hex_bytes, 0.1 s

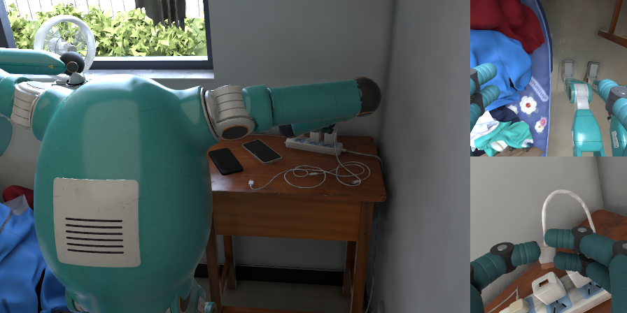R 262 714 1479, 56 28 78, 69 35 -63, 7, tips 0 -16 130, 12 5 132, -12 11 131. L -505 693 1393, 0 100 0, 99 0 -12, 95, tips 0 57 146, 12 -56 146, -12 -56 146. Base. Camera 1585, -3 50 87, 100 5 0

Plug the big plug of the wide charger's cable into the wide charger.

8108558128898976AEFFF8008008008008008008008008008008008008008008003D7800800800800800800800800800800800800
